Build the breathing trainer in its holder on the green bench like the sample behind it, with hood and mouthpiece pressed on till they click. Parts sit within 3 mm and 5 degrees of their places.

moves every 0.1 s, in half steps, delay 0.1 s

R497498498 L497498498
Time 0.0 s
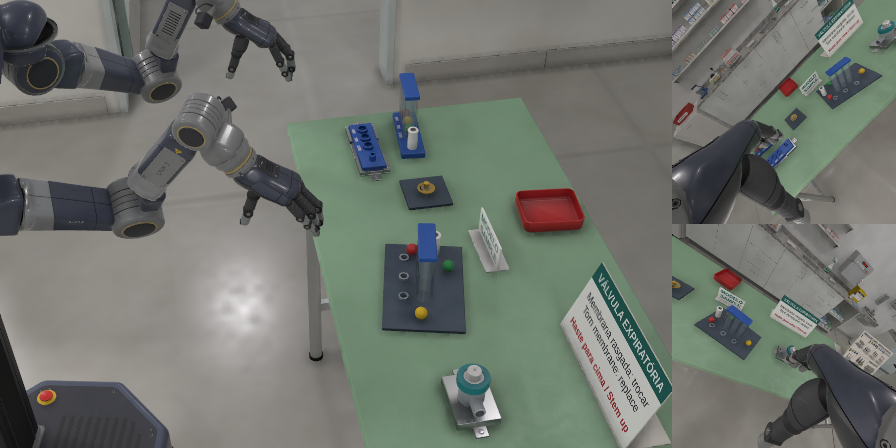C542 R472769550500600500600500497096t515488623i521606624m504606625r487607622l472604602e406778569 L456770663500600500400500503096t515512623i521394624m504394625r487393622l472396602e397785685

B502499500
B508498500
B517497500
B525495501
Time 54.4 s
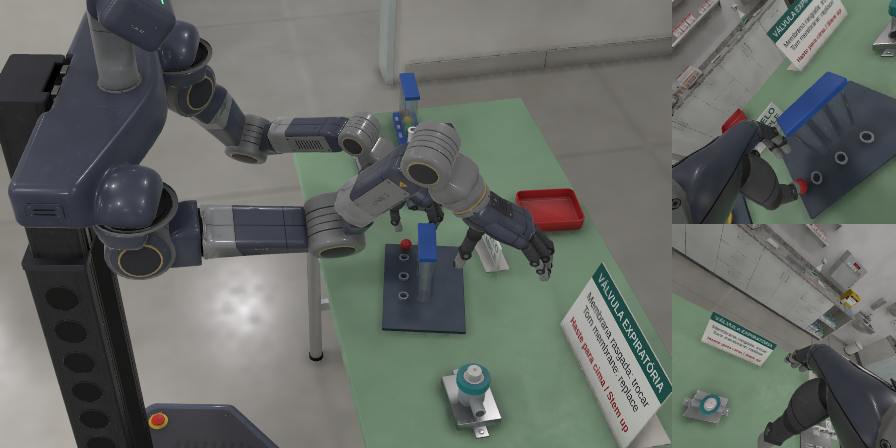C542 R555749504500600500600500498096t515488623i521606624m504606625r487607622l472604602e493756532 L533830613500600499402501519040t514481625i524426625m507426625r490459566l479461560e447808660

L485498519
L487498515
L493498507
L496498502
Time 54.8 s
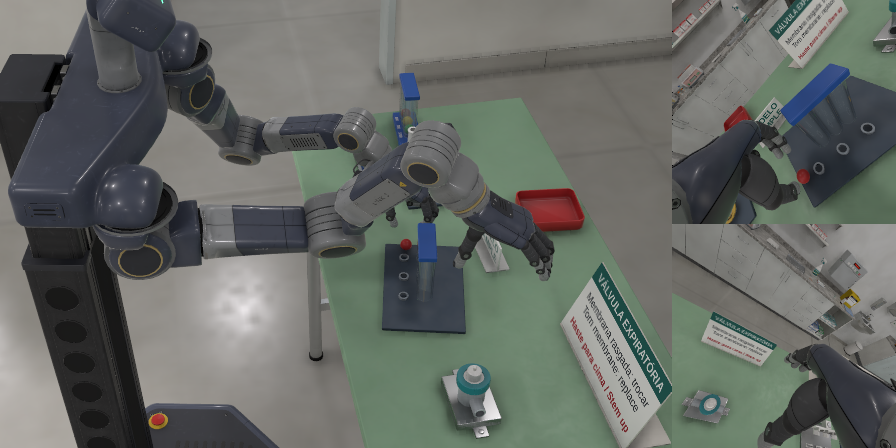C542 R555749504500600500600500498096t515488623i521606624m504606625r487607622l472604602e493756532 L531830617500600499402501519040t514481625i524426625m507426625r490459566l479461560e443810660

hold
hold
L497516501502500501500
L499534502
L499544502
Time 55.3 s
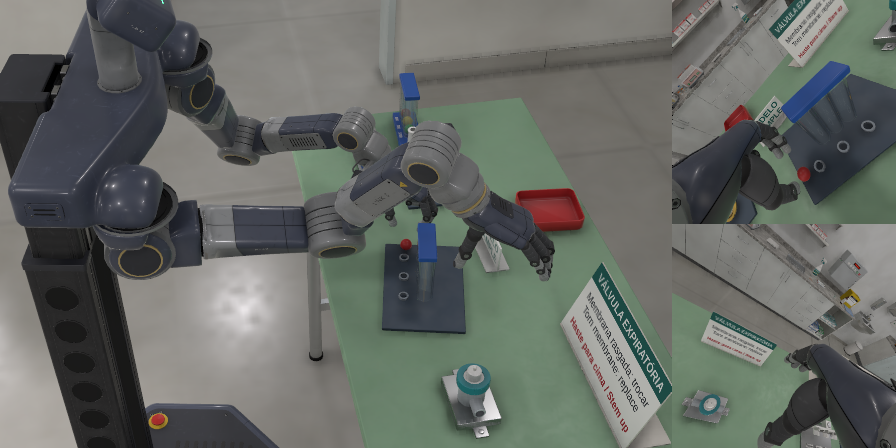C542 R555749504500600500600500498096t515488623i521606624m504606625r487607622l472604602e493756532 L531830617500600499402500519040t514481625i524426625m507426625r490459566l479461560e443810660

L498546503503502499500t501495500i500504500m499505500
L496540502t501494500i500505500e483508493
L499532502i500505500m500505500e488504496
L500518500t500495500i500505500m500505500e495504497
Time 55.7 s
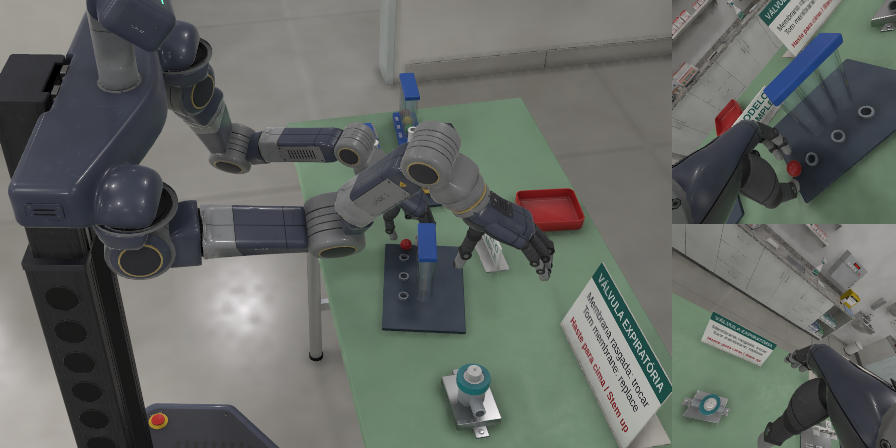C542 R555749504500600500600500498096t515488623i521606624m504606625r487607622l472604602e493756532 L530840618500600501402500520036t515479625i524428625m506428626r490459566l479461560e438813658

L498508499t500495500i500505500m500505500e499502497
Lt500495500i500505500m500506500e502500501
Lt500495500i500505500m500506500
Lt500495500i500505500m500506500
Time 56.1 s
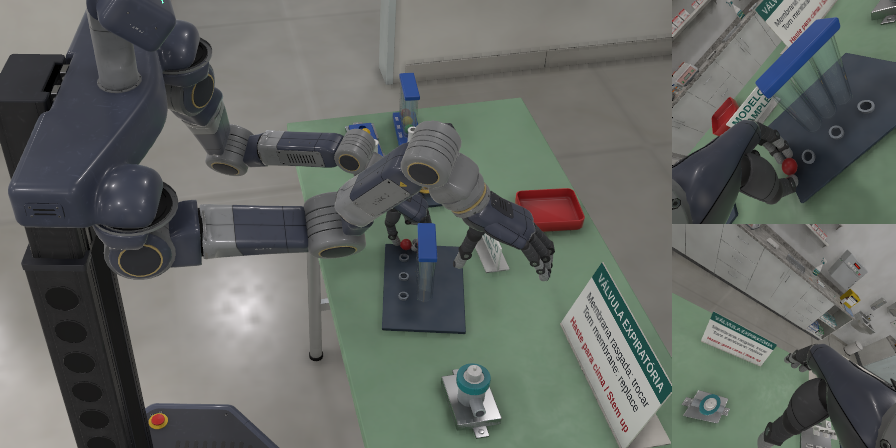C542 R555749504500600500600500498096t515488623i521606624m504606625r487607622l472604602e493756532 L531843618500600501402500520021t515472625i524435625m506435626r490459566l479461560e437813657

L498498499t500500499i499500500m500506500
L498496499t500497499i499502499m500501499
L498480503t501491497i499505498m500502498r500500499l500499499
L495462514500498500500t501486497i499507499m500503498r500500497l501500497
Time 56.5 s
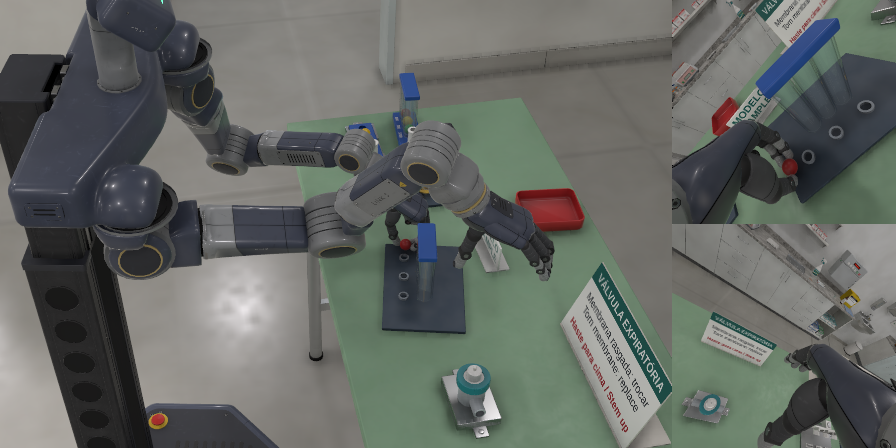C542 R555749504500600500600500498096t515488623i521606624m504606625r487607622l472604602e493756532 L531843618500600501402500520019t515472625i524436626m506440626r490459566l479461560e438813657

L490458542i499506499m500504498l501500497
L481462572500496500500t501489497r500500497l501499497
L478470592500496500500i499507497m500505498r500500497l501500497e467490526
L477474596500496500500r500500497l500500498e465488529
